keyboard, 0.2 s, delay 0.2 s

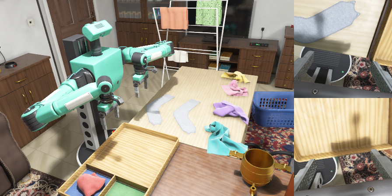R -231 687 961, 0 100 0, -45 -1 -89, 100. L -77 677 1245, 0 100 0, -44 0 -90, 105. Base. Camera 1668, -3 51 86, 100 7 0

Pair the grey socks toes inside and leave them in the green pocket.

L> s1 B 0 7 0.0
